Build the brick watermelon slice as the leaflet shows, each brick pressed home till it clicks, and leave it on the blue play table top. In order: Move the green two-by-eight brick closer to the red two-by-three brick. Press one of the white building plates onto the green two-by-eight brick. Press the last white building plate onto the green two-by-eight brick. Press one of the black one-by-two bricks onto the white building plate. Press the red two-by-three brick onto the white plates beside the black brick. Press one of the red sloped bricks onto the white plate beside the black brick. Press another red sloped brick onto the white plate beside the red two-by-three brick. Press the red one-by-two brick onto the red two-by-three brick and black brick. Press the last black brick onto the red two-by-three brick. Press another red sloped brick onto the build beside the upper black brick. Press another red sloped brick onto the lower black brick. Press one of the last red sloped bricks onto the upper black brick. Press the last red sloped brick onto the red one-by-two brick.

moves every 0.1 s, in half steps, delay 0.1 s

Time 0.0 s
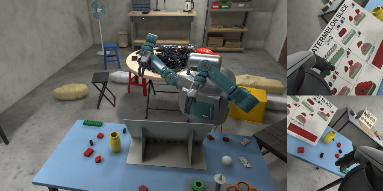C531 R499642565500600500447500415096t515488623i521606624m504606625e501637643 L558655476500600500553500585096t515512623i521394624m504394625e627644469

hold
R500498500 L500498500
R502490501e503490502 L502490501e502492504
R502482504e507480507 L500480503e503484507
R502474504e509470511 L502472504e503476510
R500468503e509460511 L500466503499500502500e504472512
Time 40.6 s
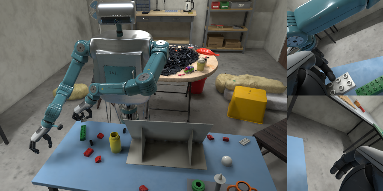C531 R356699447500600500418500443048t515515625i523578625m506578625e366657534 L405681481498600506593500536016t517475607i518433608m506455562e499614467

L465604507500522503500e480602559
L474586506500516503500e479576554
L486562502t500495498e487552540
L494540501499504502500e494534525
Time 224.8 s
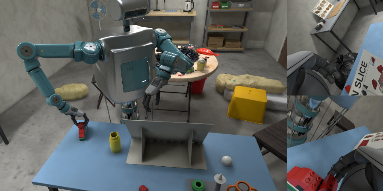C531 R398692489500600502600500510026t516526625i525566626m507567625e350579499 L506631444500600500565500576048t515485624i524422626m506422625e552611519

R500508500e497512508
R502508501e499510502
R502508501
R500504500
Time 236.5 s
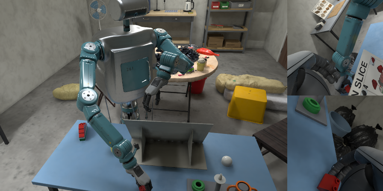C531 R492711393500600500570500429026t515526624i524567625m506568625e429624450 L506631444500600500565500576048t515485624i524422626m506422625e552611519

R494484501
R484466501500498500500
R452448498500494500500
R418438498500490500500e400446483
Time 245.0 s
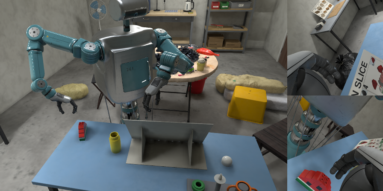C531 R381671494501600500599499512047t515516624i524578625m506578625e352567529 L506630444500600500565500576048t515485624i524422626m506422625e552611519

hold
hold
hold
hold
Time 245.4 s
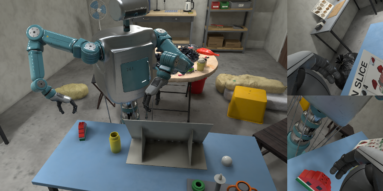C531 R381671494501600500599499512047t515516624i524578625m506578625e352567529 L506630444500600500565500576048t515485624i524422626m506422625e552611519

hold
hold
hold
hold
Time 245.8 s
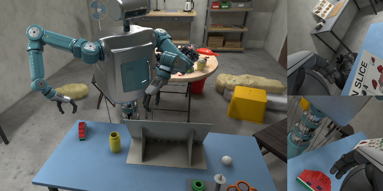C531 R381671494501600500599499512047t515516624i524578625m506578625e352567529 L506630444500600500565500576048t515485624i524422626m506422625e552611519

done
